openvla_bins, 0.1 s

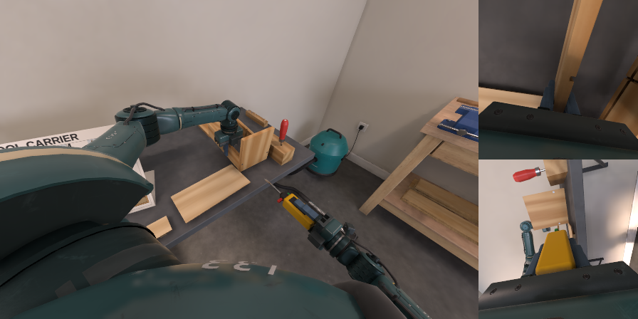R 184 154 539, -59 -54 60, 3 73 69, 42. L -49 -34 762, -7 67 74, 82 -38 42, 15. Base. Head 34 43. Camera 548, 0 -73 -68

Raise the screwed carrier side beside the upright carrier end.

135 129 118 129 126 127 74 119 123 125 136 124 133 2 128 128 128 128 128
